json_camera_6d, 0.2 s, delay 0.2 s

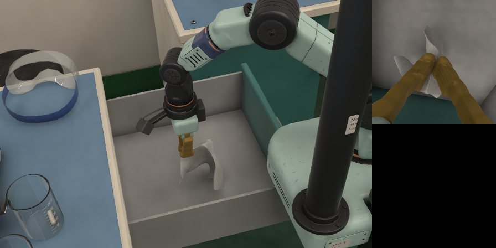R 0 53 1016, 8 70 71, -24 -68 70, 1. Camera 889, -7 -70 -71
{"arm": {"position": [0.000, 0.053, 1.016], "rotation": [-0.969, 0.220, -0.113, -0.235, -0.678, 0.697], "gripper": 0.001}}

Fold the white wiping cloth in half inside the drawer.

{"arm": {"position": [0.004, 0.045, 1.036], "rotation": [-0.969, 0.219, -0.114, -0.235, -0.679, 0.696], "gripper": 0.004}}
